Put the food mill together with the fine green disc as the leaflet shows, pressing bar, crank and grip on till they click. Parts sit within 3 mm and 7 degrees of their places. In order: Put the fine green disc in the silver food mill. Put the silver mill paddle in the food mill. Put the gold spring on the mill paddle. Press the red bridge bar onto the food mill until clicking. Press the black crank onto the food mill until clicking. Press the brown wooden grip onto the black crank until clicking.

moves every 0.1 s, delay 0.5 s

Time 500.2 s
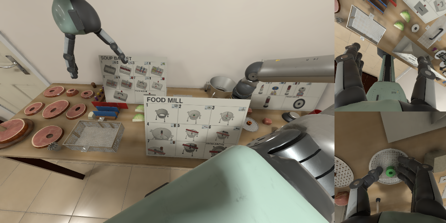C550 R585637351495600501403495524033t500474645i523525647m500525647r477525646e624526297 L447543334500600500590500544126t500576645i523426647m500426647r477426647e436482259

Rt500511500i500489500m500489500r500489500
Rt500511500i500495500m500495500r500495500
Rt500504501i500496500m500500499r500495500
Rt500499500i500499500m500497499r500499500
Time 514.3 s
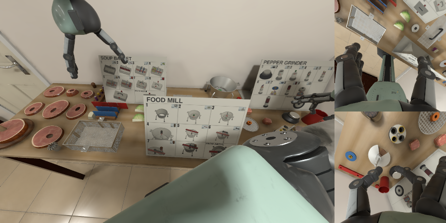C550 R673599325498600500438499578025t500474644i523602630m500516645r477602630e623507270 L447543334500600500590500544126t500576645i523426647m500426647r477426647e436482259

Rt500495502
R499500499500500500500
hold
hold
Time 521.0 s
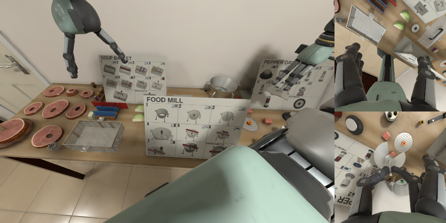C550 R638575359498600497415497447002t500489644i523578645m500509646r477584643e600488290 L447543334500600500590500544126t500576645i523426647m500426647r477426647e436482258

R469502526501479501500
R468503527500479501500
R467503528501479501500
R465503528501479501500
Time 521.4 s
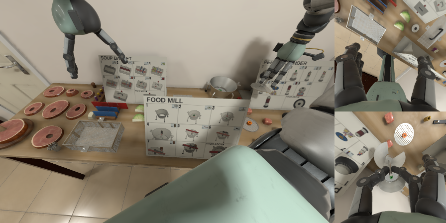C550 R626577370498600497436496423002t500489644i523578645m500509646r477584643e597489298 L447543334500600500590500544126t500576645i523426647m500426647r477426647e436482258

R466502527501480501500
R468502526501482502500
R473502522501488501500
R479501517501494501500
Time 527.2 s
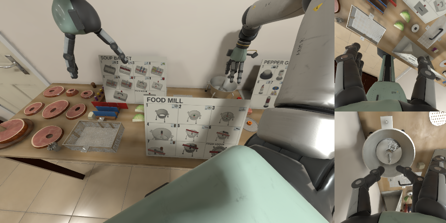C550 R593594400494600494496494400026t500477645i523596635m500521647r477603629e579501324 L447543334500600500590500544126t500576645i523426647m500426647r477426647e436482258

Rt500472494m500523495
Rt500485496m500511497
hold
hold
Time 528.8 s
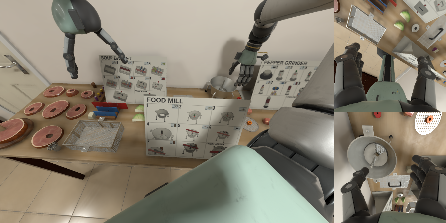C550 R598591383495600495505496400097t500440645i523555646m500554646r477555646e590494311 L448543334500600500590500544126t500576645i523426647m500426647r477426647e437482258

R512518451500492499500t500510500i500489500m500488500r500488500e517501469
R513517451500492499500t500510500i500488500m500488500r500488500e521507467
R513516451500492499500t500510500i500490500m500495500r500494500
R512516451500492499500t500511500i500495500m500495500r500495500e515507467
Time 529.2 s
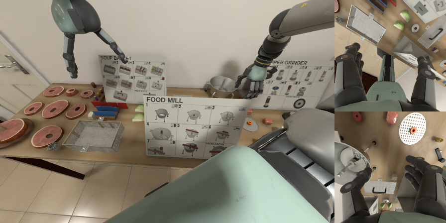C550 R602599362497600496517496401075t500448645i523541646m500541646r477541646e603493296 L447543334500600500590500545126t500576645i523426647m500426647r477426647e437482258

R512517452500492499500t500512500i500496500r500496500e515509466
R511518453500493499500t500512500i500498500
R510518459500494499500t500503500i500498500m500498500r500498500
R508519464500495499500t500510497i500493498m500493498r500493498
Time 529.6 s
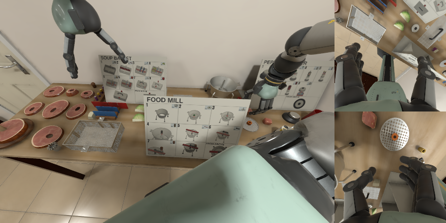C550 R608607342499600496529497404051t500458645i523528647m500527647r477528646e612494280 L447543334500600500590500544126t500576645i523426647m500426647r477426647e437482258

R507519473500496499500t500502500i500499500m500499500r500500501
R505518482r500500501
R502514490t500509498i500497499m500497499r500497499
R500510496t500500501i500502501m500502501r500501500
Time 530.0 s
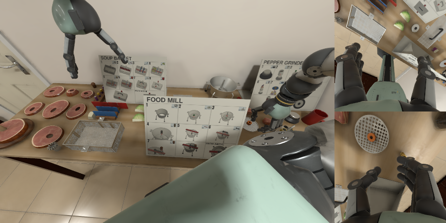C550 R613615322501600497539497408035t500471645i523523646m500524646r477523646e617496265 L447543334500600500590500544126t500576645i523426647m500426647r477426647e436482259

R500505498t500500501
Rt500498501i500503501m500503501
hold
hold
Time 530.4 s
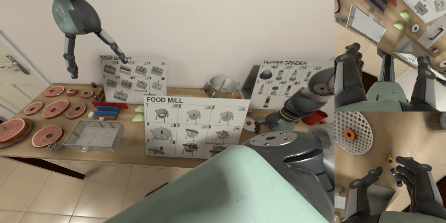C550 R616624312501600497543497410030t500474644i523521646m500521646r477522647e618497260 L447543334500600500590500544126t500576645i523426647m500426647r477426647e437482259

R501505499
R502511500500499500500
R502514500
R502513501
R501510500
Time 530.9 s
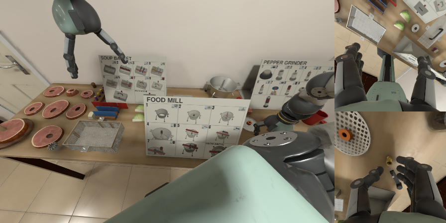C550 R616626312502600497543496410029t500476645i523522647m500523647r477522647e619499261 L447543334500600500590500544126t500576645i523426647m500426647r477426647e436482259

R500507498
R499503498
hold
hold
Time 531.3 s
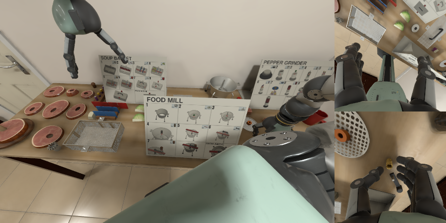C550 R617630312501600497544496410029t500476645i523523647m500523647r477522647e621501264 L447543334500600500590500544126t500576645i523426647m500426647r477426647e437482259

hold
hold
R500499500
hold
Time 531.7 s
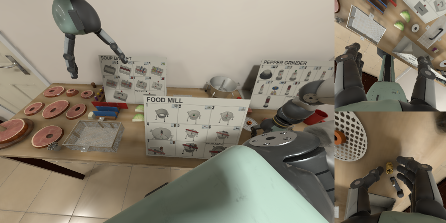C550 R617634312502600497544496410029t500476645i523523647m500523647r477522647e622503266 L447543334500600500590500544126t500576645i523426647m500426647r477426647e436482259

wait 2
Rt500503500i500496500m500496500r500496500
Rt500505500i500495500m500495500r500495500
Ri500495500m500495500r500495500
Rt500505500i500495500m500495500r500495500
Rt500501500i500499500m500499500r500499500
Rt500507498i500496499m500496499r500496499
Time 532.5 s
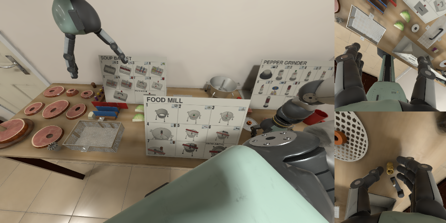C550 R617634313501600497544496410029t500476645i523523647m500523647r477522647e622503266 L447543334500600500590500544126t500576645i523426647m500426647r477426647e436482259

Rt500501500i500498500m500498500r500499500
Rt500503499i500498499m500498499r500498499
Rt500508497i500496498m500495498r500496498
Rt500514494i500493497m500492497r500493497
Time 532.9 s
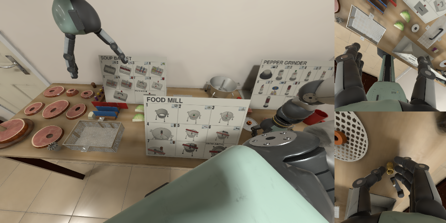C550 R617634313502600497544496410018t500481645i523517647m500517647r477516647e622503266 L447543334500600500590500544126t500576645i523426647m500426647r477426647e436482259

R499497499t500512495r500494498
R499494499t500509496i500496499m500491497
R500492498t500506498i500499500m500488496r500499500
R500491498t500503499i500501501m500491497r500500501
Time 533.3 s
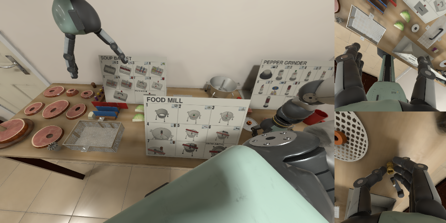C550 R617634313502600497544496410015t500483644i523514646m500516646r477514646e622503266 L447543334500600500590500544126t500576645i523426647m500426647r477426647e436482259

R499489499t500502500m500492498r500501501
R499487499t500501500i500502501r500502501
R499484499t500501500i500502501m500493498r500502501
R499482499t500500501i500502501r500502501
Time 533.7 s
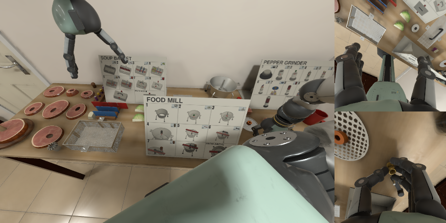C550 R617632313502600497544496410012t500488642i523508644m500518647r477508644e621503266 L447543334500600500590500544126t500576645i523426647m500426647r477426647e436482259

R500483498t500499500i500502501m500495498r500502501
R500487498t500499500i500502501m500496499r500502501e497497493
R500492499i500502501r500502501
hold
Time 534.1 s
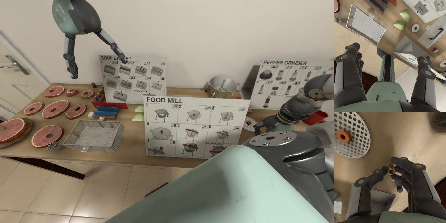C550 R617628313502600497544496410013t500486644i523510645m500517647r477510645e620500263 L447543334500600500590500544126t500576645i523426647m500426647r477426647e436482259

Rt500501500
Ri500501500m500498499r500501500
Rm500498500
R498497502500502500500t500501500i500501500
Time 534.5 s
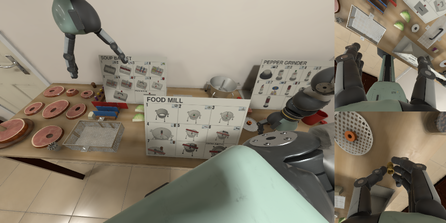C550 R617621313502600497544496410014t500483645i523512646m500515647r477512646e617497260 L447543334500600500590500544126t500576645i523426647m500426647r477426647e437482259

R496493510500505500500m500499500
R494488520500509500500
R491484530500514500500
R489481535500517500500
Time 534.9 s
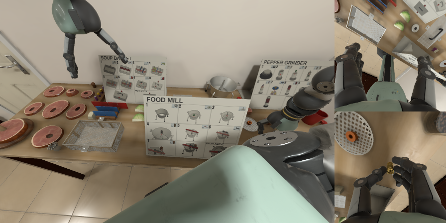C550 R617621313501600497544496410015t500483645i523513646m500515647r477513646e617497259 L447543334500600500590500544126t500576645i523426647m500426647r477426647e437482259

R489479536501518500500
R489480535501518500500
R489480534500518500500
R489481534500518500500
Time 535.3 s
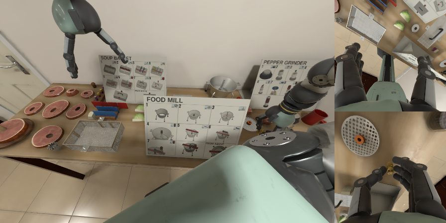C550 R615618319501600496535496406015t500483645i523513646m500515647r477513646e617497262 L447543334500600500590500544126t500576645i523426647m500426647r477426647e437482259

R489481534500519501500
R490482532501519501500
R490482532501519500500
R490482532500518500500
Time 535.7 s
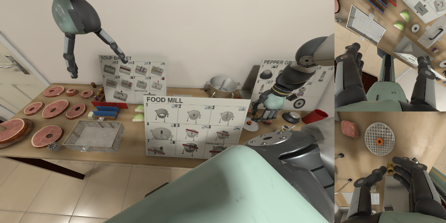C550 R611609335500600497509497400015t500483645i523514646m500516647r477513646e618498270 L447543334500600500590500544126t500576645i523426647m500426647r477426647e437482259

R491482532500518500500
R491481532501518500500
R490481532501519500500
R490481532500519500500
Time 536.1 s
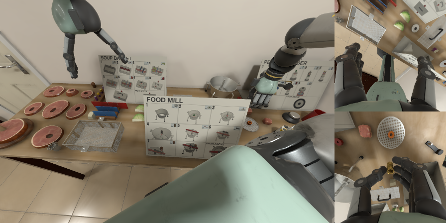C550 R606602350498600497480497402015t500483645i523514646m500516647r477513646e617500280 L447543334500600500590500544126t500576645i523426647m500426647r477426647e437482258

R490481533500518500500
R490481534501518500500
R489481533501518500500
R489482534501518501500
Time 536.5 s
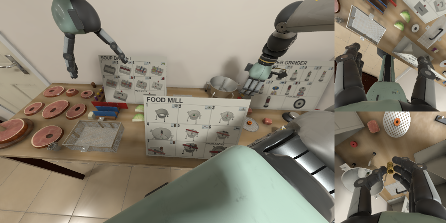C550 R602594364498600498454497411015t500483645i523514646m500516647r477513646e613501292 L447543334500600500590500544126t500576645i523426647m500426647r477426647e437482258

R489485536501518501500
R489491535500516500500
R490500529500514500500
R493510520501511500500
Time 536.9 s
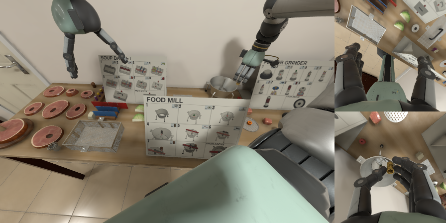C550 R598586379497600498431497427015t500483645i523514646m500515647r477513646e604500304 L447543334500600500590500544126t500576645i523426647m500426647r477426647e437482258

R497518512501508500500
R499518504501505500500
R499514500
R499507498
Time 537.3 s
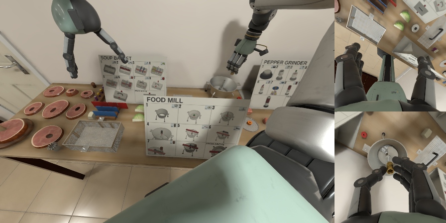C550 R594582395496600498415496447015t500483645i523514646m500515647r477513646e590500317 L447543334500600500590500544126t500576645i523426647m500426647r477426647e437481258

R499502498
hold
hold
hold
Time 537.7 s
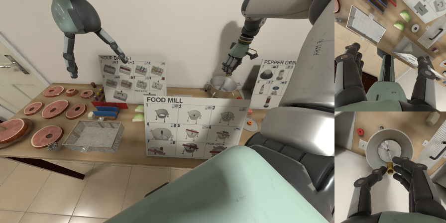C550 R592589400496600499410496456015t500483645i523514646m500515647r477513646e587506323 L447543333500600500590500544126t500576645i523426647m500426647r477426647e437481258

hold
hold
R500498497
hold
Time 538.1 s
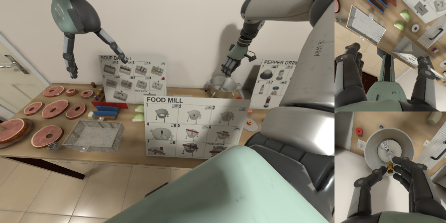C550 R592591400496600500410496456015t500483645i523514646m500515647r477513646e588507323 L447543334500600500590500544126t500576645i523426647m500426647r477426647e437481258

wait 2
R499504497501500501500
R498508497501500502500
R499509498501500502500
R500508499
R499509499
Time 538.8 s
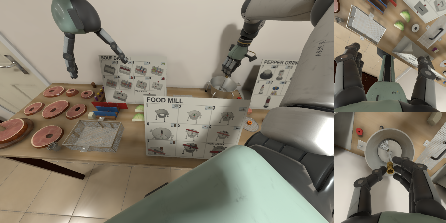C550 R592590400496600500410496456015t500483645i523514646m500515647r477513646e589507323 L447543334500600500590500544126t500576645i523426647m500426647r477426647e437481258

R498510498
R499516498
R501521498
R500522498
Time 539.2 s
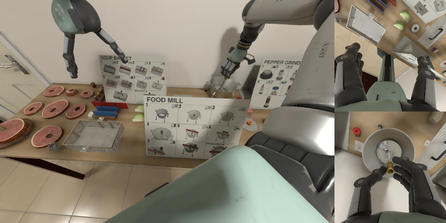C550 R592594400494600501410495456015t500483645i523514646m500515647r477513646e591508322 L447543334500600500590500544126t500576645i523426647m500426647r477426647e437481258

R499520499
R499516498
R500511498
R500506498
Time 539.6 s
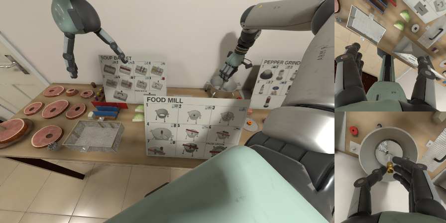C550 R592600400494600501410495456015t500483645i523514646m500515647r477513646e593511323 L447543334500600500590500544126t500576645i523426647m500426647r477426647e437481258

R499504498
R499502498
hold
hold
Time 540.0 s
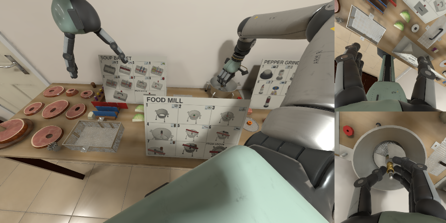C550 R592609400494600501410495456015t500483645i523514646m500515647r477513646e595515324 L447543334500600500590500544126t500576645i523426647m500426647r477426647e437481258

R500498498
hold
Rt500501500m500499500
Rt500499500m500501500
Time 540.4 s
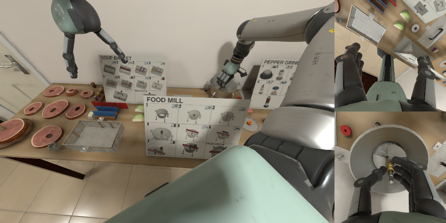C550 R592611400494600501410495456015t500483645i523514646m500515647r477513646e596516324 L447543334500600500590500544126t500576645i523426647m500426647r477426647e437481258

Ri500501500r500501500
Rt500498500i500502500m500501500r500502500
Rt500498500m500502500
Rt500496500i500505500m500504500r500505500
Rt500494500i500508500m500506500r500508500
hold
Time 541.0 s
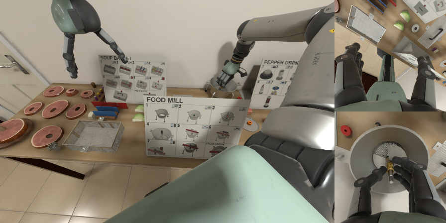C550 R592611400494600501410495456016t500482645i523514646m500516647r477513646e596516324 L447543334500600500590500544126t500576645i523426647m500426647r477426647e437481258

Rm500503499
hold
Rr500501500
hold
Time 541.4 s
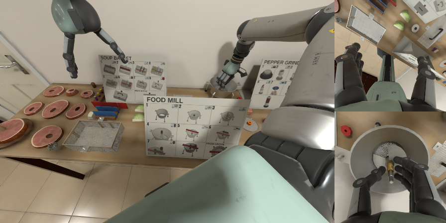C550 R592611400494600501410495456021t500480645i523517646m500519647r477517646e596516324 L447543334500600500590500544126t500576645i523426647m500426647r477426647e437481258

R499496498
R499494498
R500489498
R500485498
R499478499
R499472499
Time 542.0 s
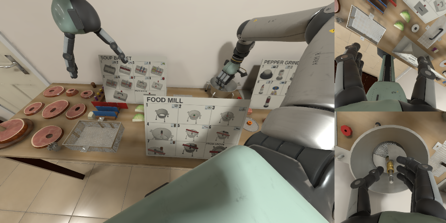C550 R592611400494600501410495456029t500475645i523523646m500523646r477523646e596516324 L447543334500600500590500544126t500576645i523426647m500426647r477426647e437481258

R499471498
R500474497
R499481495
R498488491
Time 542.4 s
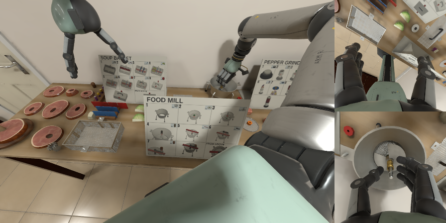C550 R592607399494600501410495456030t500475645i523523646m500523646r477523646e595514323 L447543334500600500590500544126t500576645i523426647m500426647r477426647e437481258

R495494483
R493497476
R492499473
R492499475
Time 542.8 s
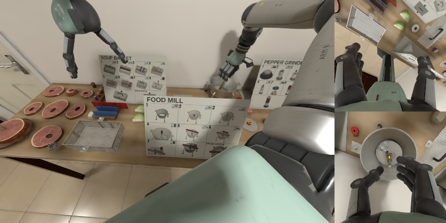C550 R592596399494600501410495456030t500475645i523523646m500523646r477523646e593509322 L447543334500600500590500544126t500576645i523426647m500426647r477426647e437481258

R494499481e508496490
R496499488
R498499493
hold
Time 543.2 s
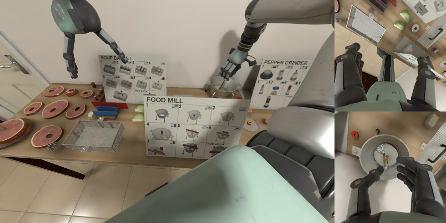C550 R590593393494600501410495456030t500475645i523523646m500523646r477523646e597506317 L447543334500600500590500544126t500576645i523426647m500426647r477426647e437481258

hold
hold
B498497500
B492487500
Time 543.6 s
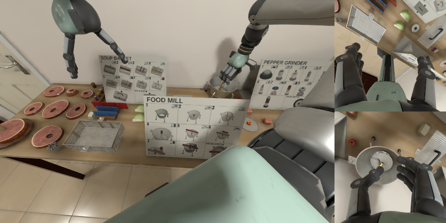C550 R588593386494600501410495456030t500475645i523523646m500523646r477523646e603505311 L447543334500600500590500544126t500576645i523426647m500426647r477426647e436482258

B484473501
B478460501
B474454500
B473453500
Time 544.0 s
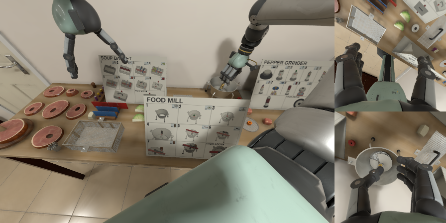C550 R588593385494600501410495456030t500475645i523523646m500523646r477523646e603506311 L447543334500600500590500544126t500576645i523426647m500426647r477426647e436482258

B475458500
B481467500
B489480500
hold
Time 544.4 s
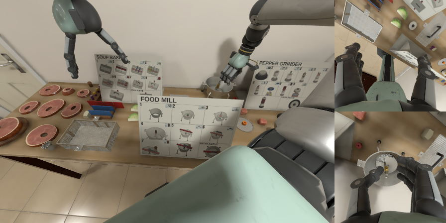C550 R589593385494600501410495456030t500475645i523523646m500523646r477523646e606506310 L448543333501600500590499544126t500576645i523426647m500426647r477426647e439481258

hold
R497498499
hold
hold
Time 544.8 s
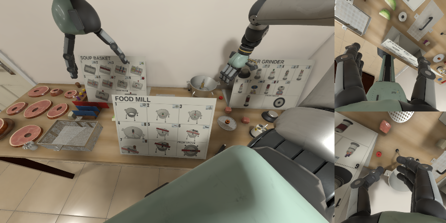C550 R587594385493600501410494456030t500475645i523523646m500523646r477523646e601505311 L447543334499600500590501544126t500576645i523426647m500426647r477426647e434482258

hold
hold
hold
hold
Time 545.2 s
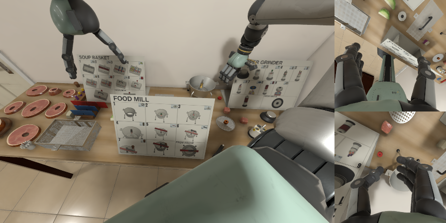C550 R587593385494600501410495456030t500475645i523523646m500523646r477523646e604505311 L447544334500600500590500545126t500576645i523426647m500426647r477426647e437482258

hold
Rt500499501i500502501m500502501r500503501
Rt500488503i500519504m500512503r500519504
Rt500470505i500546501m500529505r500546501
